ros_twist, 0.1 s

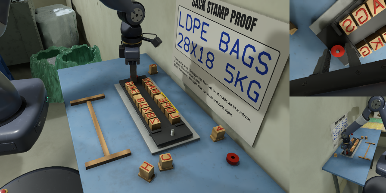R 474 145 47, 0 0 -100, -16 -99 0, 36. Camera 387 -552 460, 15 80 -59, 98 -18 -1

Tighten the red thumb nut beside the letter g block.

twist: {linear: {x: 0.000, y: -0.006, z: 0.006}, angular: {x: 0.00, y: 0.00, z: 2.00}}
gripper: {position: 0.036}
